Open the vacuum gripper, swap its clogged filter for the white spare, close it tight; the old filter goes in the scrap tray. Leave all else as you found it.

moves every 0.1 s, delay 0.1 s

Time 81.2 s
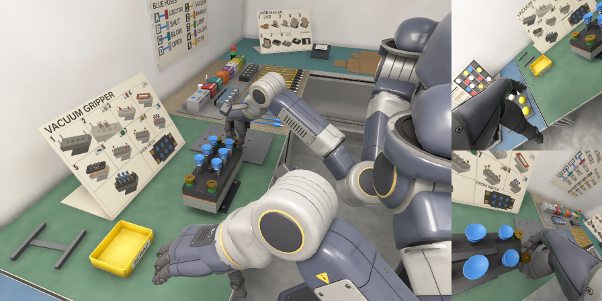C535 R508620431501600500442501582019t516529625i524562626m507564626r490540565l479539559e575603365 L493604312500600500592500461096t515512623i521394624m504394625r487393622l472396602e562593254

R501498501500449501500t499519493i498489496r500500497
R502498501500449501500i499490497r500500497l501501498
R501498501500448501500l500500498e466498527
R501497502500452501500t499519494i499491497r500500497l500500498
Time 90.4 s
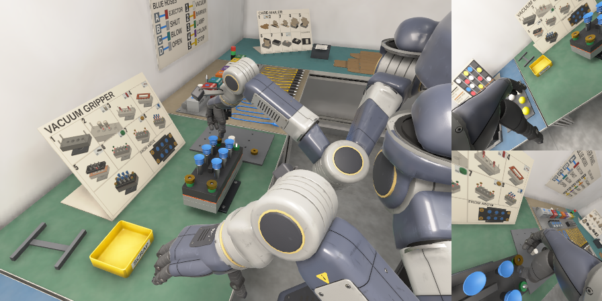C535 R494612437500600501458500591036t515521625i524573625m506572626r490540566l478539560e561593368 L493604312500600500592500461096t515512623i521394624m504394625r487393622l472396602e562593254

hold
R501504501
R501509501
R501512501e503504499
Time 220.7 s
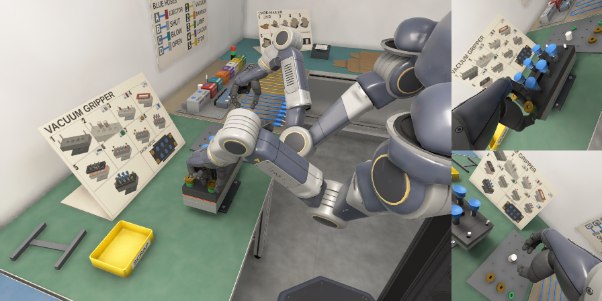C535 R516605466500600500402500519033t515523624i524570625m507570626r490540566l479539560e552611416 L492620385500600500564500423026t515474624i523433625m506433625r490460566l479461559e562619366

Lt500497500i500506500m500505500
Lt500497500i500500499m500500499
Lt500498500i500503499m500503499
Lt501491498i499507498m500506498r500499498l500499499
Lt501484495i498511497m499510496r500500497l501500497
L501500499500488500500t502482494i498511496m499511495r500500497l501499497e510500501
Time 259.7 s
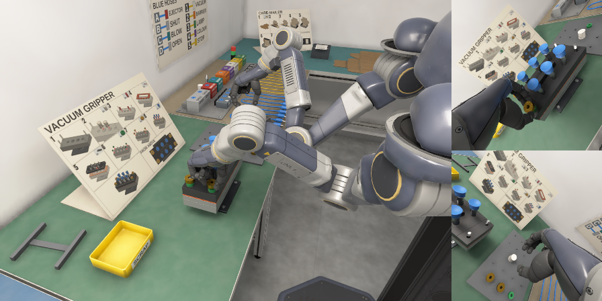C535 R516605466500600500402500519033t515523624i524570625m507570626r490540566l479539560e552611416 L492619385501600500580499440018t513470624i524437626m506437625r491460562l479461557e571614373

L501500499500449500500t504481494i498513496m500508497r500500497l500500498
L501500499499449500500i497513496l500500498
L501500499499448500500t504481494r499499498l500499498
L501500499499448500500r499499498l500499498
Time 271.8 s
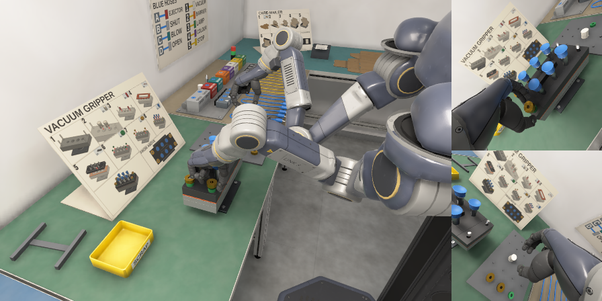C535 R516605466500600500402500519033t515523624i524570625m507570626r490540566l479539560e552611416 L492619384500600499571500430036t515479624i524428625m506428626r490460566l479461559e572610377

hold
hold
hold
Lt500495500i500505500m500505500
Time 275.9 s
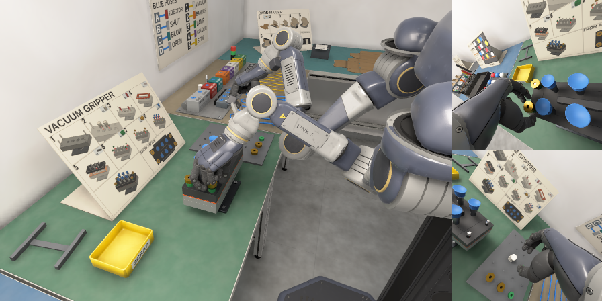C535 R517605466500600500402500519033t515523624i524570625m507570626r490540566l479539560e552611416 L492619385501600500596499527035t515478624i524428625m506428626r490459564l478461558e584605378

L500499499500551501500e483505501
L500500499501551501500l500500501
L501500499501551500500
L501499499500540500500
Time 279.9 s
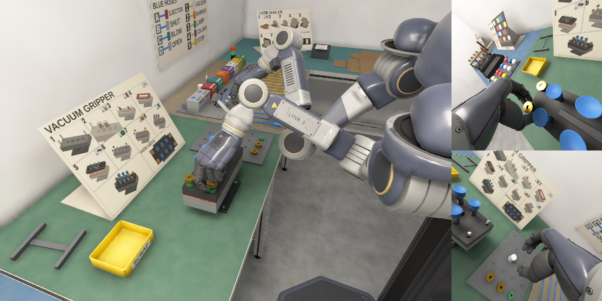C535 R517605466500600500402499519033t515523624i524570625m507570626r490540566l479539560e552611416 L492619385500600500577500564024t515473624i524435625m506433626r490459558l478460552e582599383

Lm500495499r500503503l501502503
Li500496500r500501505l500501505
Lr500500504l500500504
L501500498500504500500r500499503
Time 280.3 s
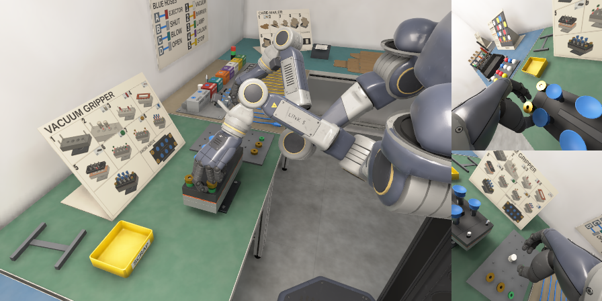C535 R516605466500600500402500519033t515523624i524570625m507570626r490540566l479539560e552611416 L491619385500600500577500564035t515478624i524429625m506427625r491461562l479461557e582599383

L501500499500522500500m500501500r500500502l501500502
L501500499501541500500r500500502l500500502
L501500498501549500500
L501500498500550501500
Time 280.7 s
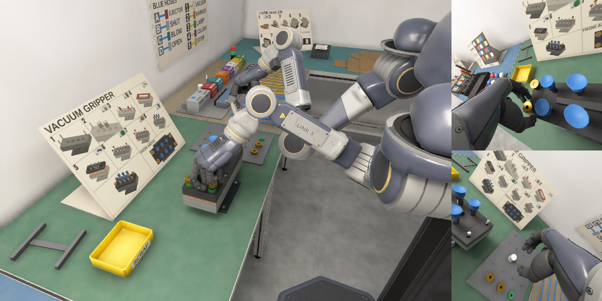C535 R517605466500600500402500519033t515523624i524570625m507570626r490540566l479539560e552611416 L492619385501600500596499527035t515479624i524428625m506428625r491460565l479461559e584603379

L500500498500551501500e489506498
L500500498500551500500
L500500499500551500500
L500500499501548500500
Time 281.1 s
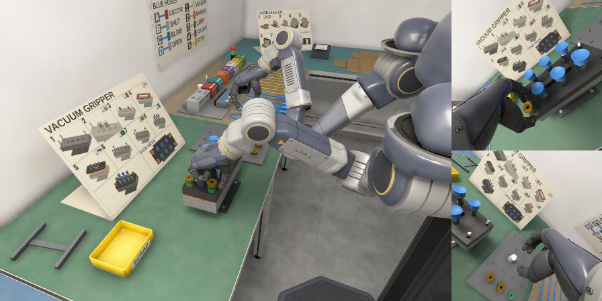C535 R516605466500600500402499520033t515523624i524570625m507570626r490540566l479539560e552611416 L492619385500600499587499451035t515479624i524428625m506428625r491460566l478461560e580606378

L500499499501530500500
hold
hold
L502500499
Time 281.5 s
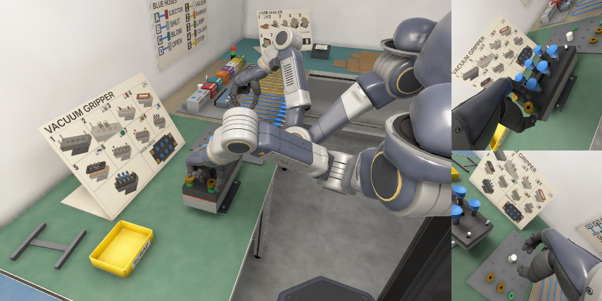C535 R516605466500600500402500519033t515523624i524570625m507570626r490540566l479539560e552611416 L491619385499600500564500423035t515479624i524428625m506428625r491460566l478461560e568607379

L501500499500500500500
hold
Lt500495500i499504500m500505500
hold
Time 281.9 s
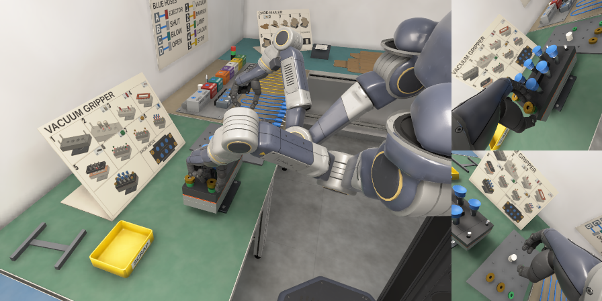C535 R516605466500600500402500519033t515523624i524570625m507570626r490540566l479539560e552611416 L492619385500600500564500423035t515478624i524429625m506428625r491460566l478461560e568607379

Li500504500m500506500
Lt500496500i500504500m500506500
Li500504500m500506500
Lt500501500i500504500m500506500
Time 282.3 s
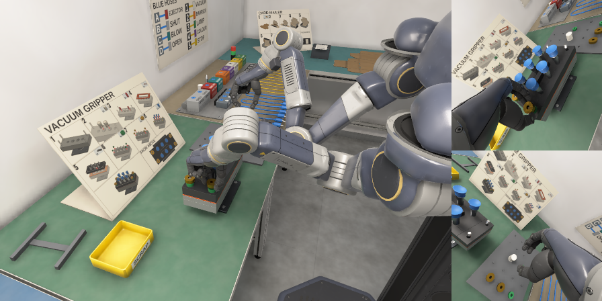C535 R516605466500600500402500519033t515523624i524570625m507570626r490540566l479539560e552611416 L492619385500600500564500423023t515473624i524434625m506436626r490460566l478461560e568607379

Li500504500m500501499
Li500504500
L501500499500488500500i500505500e511498501
L501500498500468499500t500496499i500501499m500503499
L502499498500454500500t501490498i499503498m500506498r500499498l500500498
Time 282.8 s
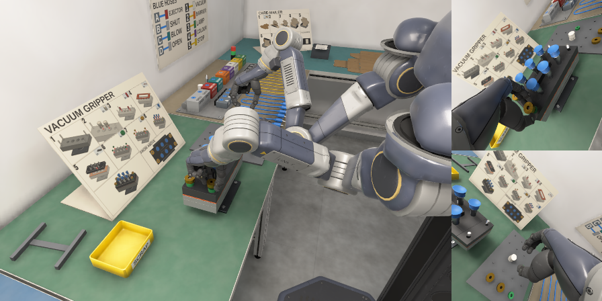C535 R516605466500600500402500519033t515523624i524570625m507570626r490540566l479539560e552611416 L491619385500600500570500428022t515475624i524439626m506437625r490460566l478461560e571607379

L502498498500449501500t501487497i499504498m499507498r500500497l501500497
L501498499500449500500t501487497i499507498m499509497
L501498500499449500500t500487497i499508498m499510496r500500497l501499497
L501498500499448500500t500486496i498509497m500511495r500500497e503483511
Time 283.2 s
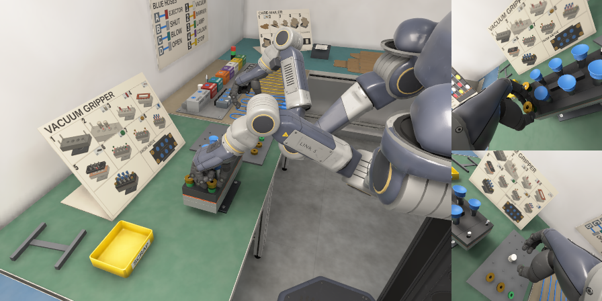C535 R517605466500600500402500519033t515523624i524570625m507570626r490540566l479539560e552611416 L492619385501600500600499494019t516471624i524438625m506437626r491460563l479461557e584605378

L501498500500448500500t500483495i498510497m500511495l500500498
L501498500499461501500r499500497l500500498
L501498500499482501500l500500498
L501499499500495500500i498509497r500499497l500499498
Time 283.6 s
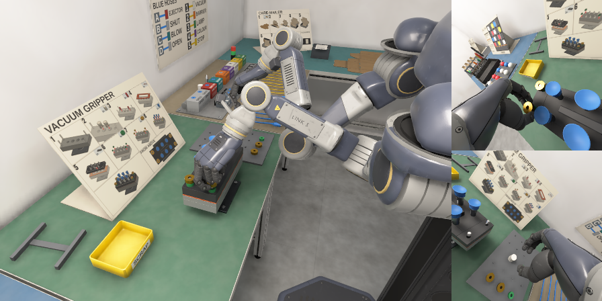C535 R516605466500600500402500519033t515523624i524570625m507570626r490540566l479539560e552611416 L491619385500600500579500561018t515471624i524439625m506437625r490460560l479460554e583599383

Lt501486496i498507497m500510496l500499498
Lt500489497i499506498m500508497
Lr499499499l500499499
Ll500499499
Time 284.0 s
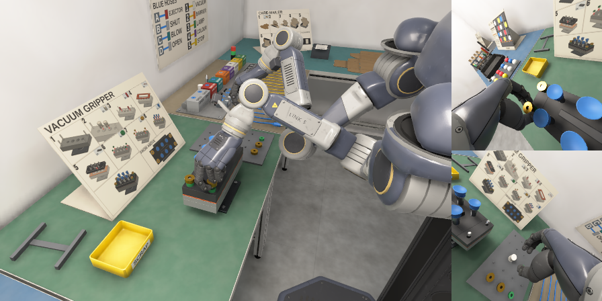C535 R516605466500600500402499519033t515523624i524570625m507570626r490540566l479539560e552611416 L491618385500600500577500564018t515472624i524439625m506437625r490459557l479459552e582599383

Lr500499499
hold
L501498499
L501495499
L501493500t500488496m500509496r499499500
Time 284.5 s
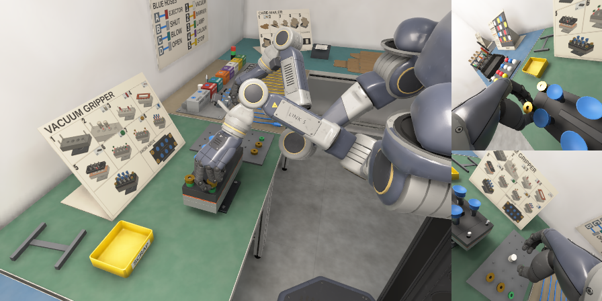C535 R516605466500600500402500519033t515523624i524570625m507570626r490540566l479539560e552611416 L491618385500600500577500564018t515472624i524439625m506437625r490458556l478458551e582599383

L501493500t500489497
L500493496500502500500i499505499
L498492491500506500500t500488497m499508497
L498492488500508500500e501497501
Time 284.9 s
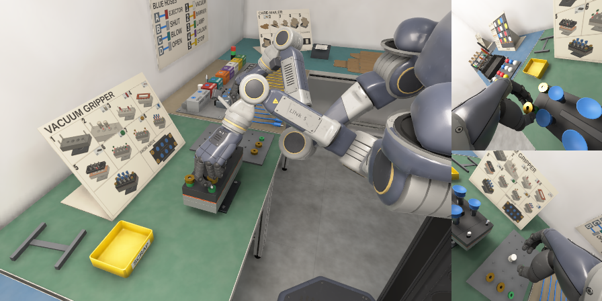C535 R517605466500600500402499519033t515523624i524570625m507570626r490540566l479539560e552611416 L491615385500600500577500563018t515472624i524440625m507438625r490457556l478458551e582597384

L498492488500509500500
L499496487500511500500
L500503483500514500500
L501507480500516500500t501487497i499505498
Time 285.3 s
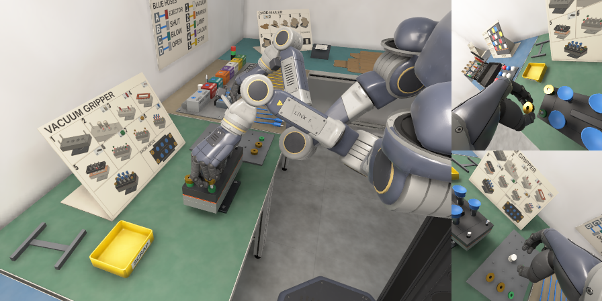C535 R517605466500600500402500519033t515523624i524570625m507570626r490540566l479539560e552611416 L490613380500600500586500551018t515472624i524440625m506438625r490457556l478458551e583597384

L502507479500517500500t501485496i498506498m500509497
L502507479500517500500t501483495i498507497m500510496
L501507480500517500500t501482494e500507495
L501508480500517500500
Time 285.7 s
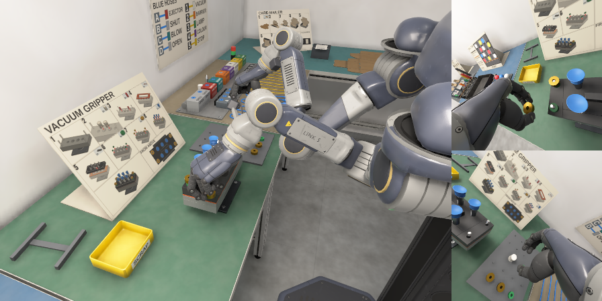C535 R516605466500600500402500519033t515523624i524570625m507570626r490540566l479539560e552611416 L491616371501600499596500528018t515472624i523440625m506438625r490457556l478458551e584602380

L502508479500516500500t501482495
L502511483500516500500
L503518490500515500500
L504523494500514500500
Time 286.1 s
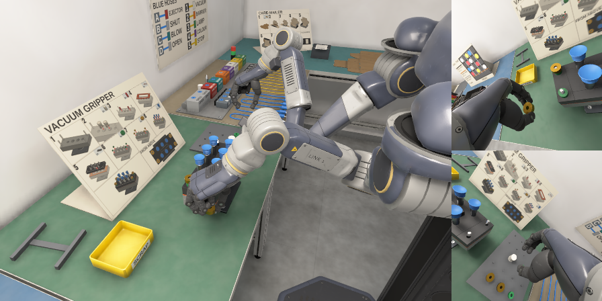C535 R516605466500600500402500519033t515523624i524570625m507570626r490540566l479539560e552611416 L491620363500600499600500502018t515472624i523440625m506438625r490457556l478458551e582606377

L504525495501514500500t500485496i499506498m500509496e504516484
L504525495501514500500t501483495i499507498m500510495
L504525496500514500500t501482495m500511495
L504525496500514500500
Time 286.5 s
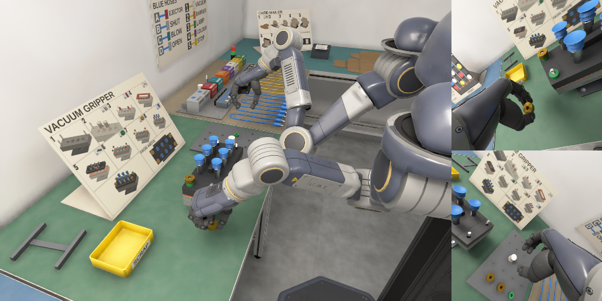C535 R516605466500600500402500519033t515523624i524570625m507570626r490540566l479539560e552611416 L493631361500600500598500481018t515472624i524440625m506438625r490457556l478458551e584614369

L504524496500514500500t500488497i499504499m499508497
L503518497500510500500
L502508499501505500500
hold
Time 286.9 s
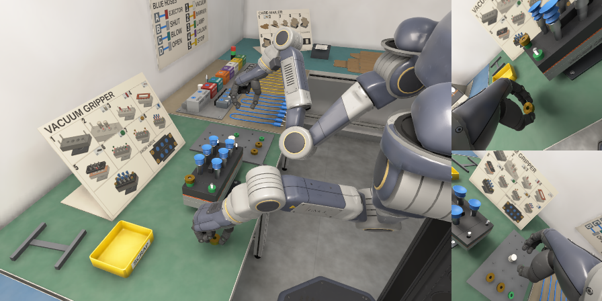C535 R516605466500600500402500519033t515523624i524570625m507570626r490540566l479539560e552611416 L494642360500600499592499462018t515472624i524440625m506438625r490457556l478458551e586620361

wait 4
L501499499
hold
hold
L501503499
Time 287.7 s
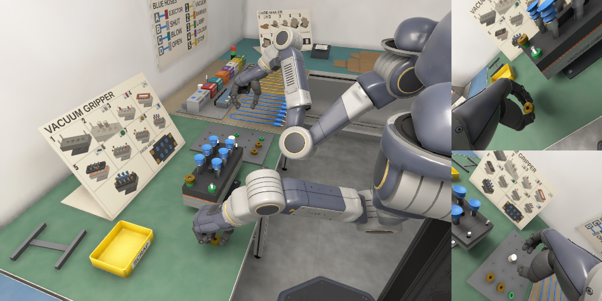C535 R516605466500600500402500519033t515523624i524570625m507570626r490540566l479539560e552611416 L494642360500600500592500461018t515472624i524440625m506438625r490457556l478458551e586620361

L501508499
L501510500
L501510500
L501508499
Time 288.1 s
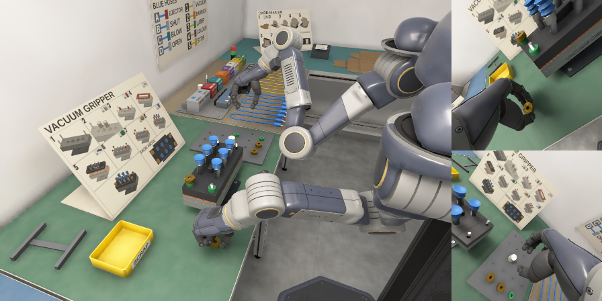C535 R516605466500600500402500519033t515523624i524570625m507570626r490540566l479539560e552611416 L494645360500600500592500461018t515472624i524440625m506438625r490457556l478458551e587620360

L501505499
L500504500
L500504500
hold
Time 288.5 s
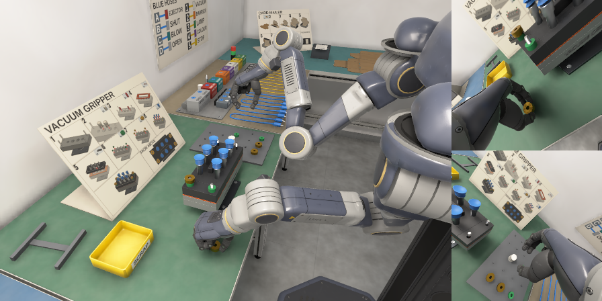C535 R516605466500600500402500519033t515523624i524570625m507570626r490540566l479539560e552611416 L494648360500600500592500461018t515472624i524440625m506438625r490457556l478458551e588620360

hold
hold
Lt500494498i500502499m500504498
Lt500499500i500501500m500501500
Lt500501500i500498500m500498500
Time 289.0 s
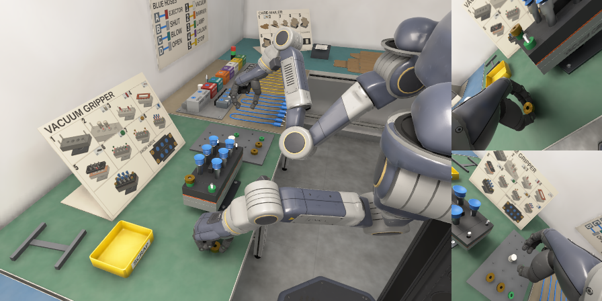C535 R516605466500600500402500519033t515523624i524570625m507570626r490540566l479539560e552611416 L494648360500600500592500461019t515473624i524440625m506438625r490457556l478458551e588620359

Lt500502500i500497500m500497500
Lt500503500i500496500m500496500
Lt500507500i500491500m500492500r500501502l500501501
Lt500505500i500491500r500501504l501503503
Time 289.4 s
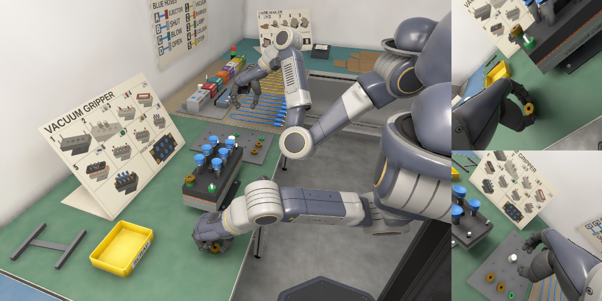C535 R516605466500600500402500519033t515523624i524570625m507570626r490540566l479539560e552611416 L494648360500600500592500461026t515476624i524436625m506434626r490457556l478458551e588620359

Lt500502500l501502505
Lr500501506
Ll500500502
Lr500501505l500500502
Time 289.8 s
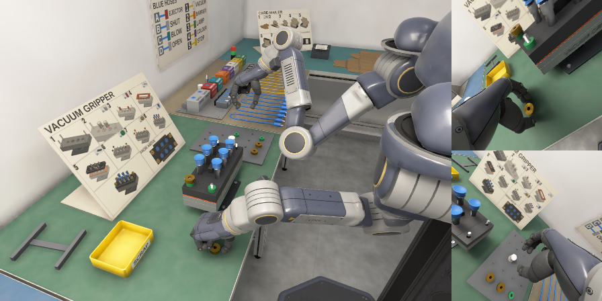C535 R516605466500600500402500519033t515523624i524570625m507570626r490540566l479539560e552611416 L494648360500600500592500461037t515479624i524428625m506428626r490459562l479461556e588620359

Lr500500502
Lr500500502l500500502
hold
Ll500500502
L501496499
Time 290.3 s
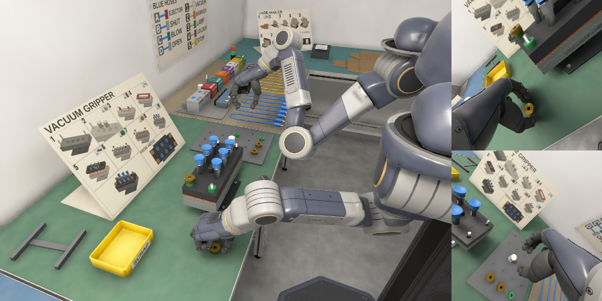C535 R516605466500600500402500519033t515523624i524570625m507570626r490540566l479539560e552611416 L494648360500600500592500461037t515479624i524428625m506428626r490460566l478461558e588620359

L501490499l501500501
L501486499
L500485499
L499480501500502500500
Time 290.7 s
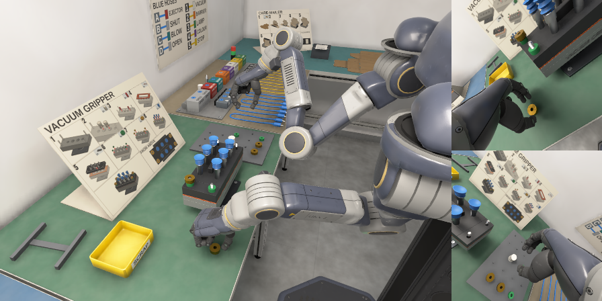C535 R516605466500600500402500519033t515523624i524570625m507570626r490540566l479539560e552611416 L494644360500600500592500461037t515479624i524428625m506428626r490460566l479461560e587620360

L498473502500506500500
L497468502500508500500e469500512
L496467502500509500500
L496467503500509500500
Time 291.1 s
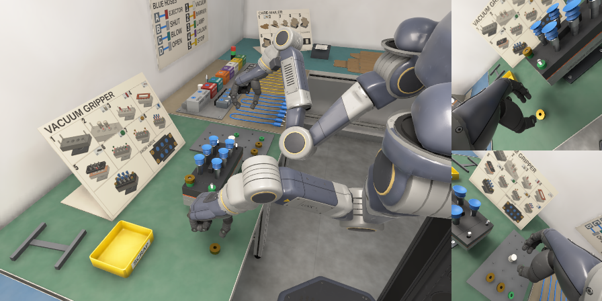C535 R516605466500600500402499519033t515523624i524570625m507570626r490540566l479539560e552611416 L493632361500600500588500452037t515479624i524428625m506428626r490460566l479461560e578621363

L496466503500509500500
L493470506500510500500
L489478514501511500500e471481518
L487483520501512500500
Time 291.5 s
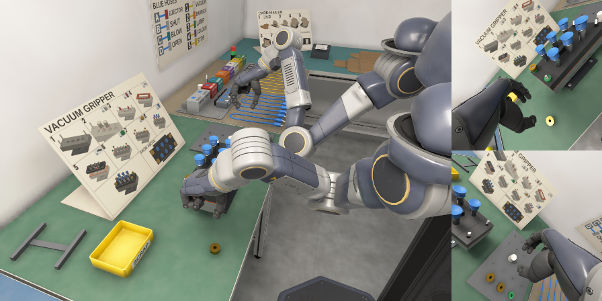C535 R516605466500600500402499519033t515523624i524570625m507570626r490540566l479539560e552611416 L489618363500600499580500440037t515479624i524428625m506428626r490460566l479461560e561616371

L486485522500512500500
L486485522500512500500
L486485522501512500500
L489489521501511500500
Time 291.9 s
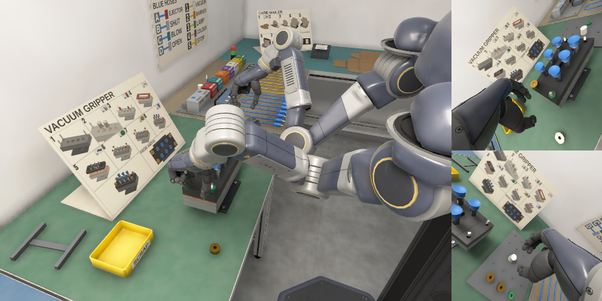C535 R516605466500600500402499519033t515523624i524570625m507570626r490540566l479539560e552611416 L483611373500600499567499426037t515479624i524428625m506428626r490460566l479461560e552608377

L493497520500509501500
L495503520500509501500
L496504519501509500500e499496504
L496504519501509500500
